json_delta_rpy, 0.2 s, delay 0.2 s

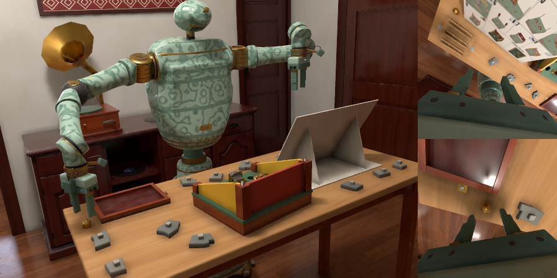R 436 -597 59, 0 -1 -100, 86 51 -1, 54. L 390 322 323, 0 0 -100, 37 -93 0, 62. Base. Camera 1493 -716 555, -84 46 -29, 49 87 -6

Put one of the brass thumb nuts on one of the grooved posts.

{"right": {"position": {"x": -1.0, "y": 1.1, "z": -17.3}}}
